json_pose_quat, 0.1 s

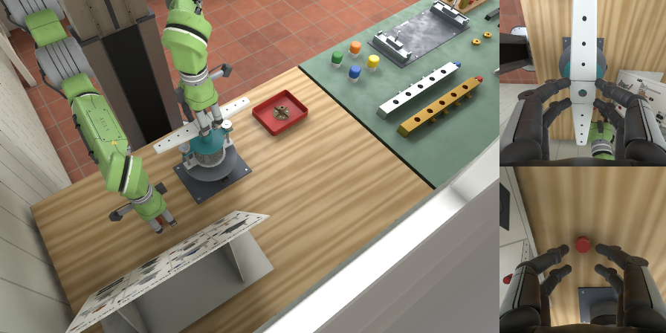R 574 -201 33, 0 9 -100, -100 0 0, 38, tips 19 -27 147, 18 27 147, -18 27 147, -18 -27 147. L 515 -5 233, 0 0 -100, 100 0 0, 34, tips 18 25 146, 18 -25 146, -18 -25 146, -18 25 146. Base. Camera 1019 -218 901, -43 30 -85, 58 82 0
{"right": {"position": [0.574, -0.201, 0.033], "rotation": [0.033, -0.707, 0.706, 0.032], "gripper": 0.038, "thumb": [0.019, -0.027, 0.147], "index": [0.018, 0.027, 0.147], "middle": [-0.018, 0.027, 0.147], "ring": [-0.018, -0.027, 0.147]}, "left": {"position": [0.515, -0.005, 0.233], "rotation": [0.000, 0.708, 0.706, -0.001], "gripper": 0.034, "thumb": [0.018, 0.025, 0.146], "index": [0.018, -0.025, 0.146], "middle": [-0.018, -0.025, 0.146], "ring": [-0.018, 0.025, 0.146]}, "base": [0.000, 0.000, 0.000]}

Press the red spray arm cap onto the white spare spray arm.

{"right": {"position": [0.575, -0.201, 0.021], "rotation": [0.034, -0.707, 0.705, 0.030], "gripper": 0.039, "thumb": [0.019, -0.028, 0.147]}, "left": {"position": [0.515, -0.004, 0.230], "rotation": [0.001, 0.708, 0.706, -0.001], "gripper": 0.019, "thumb": [0.018, 0.005, 0.140], "index": [0.018, 0.000, 0.136], "middle": [-0.018, 0.000, 0.136], "ring": [-0.018, -0.001, 0.137]}}
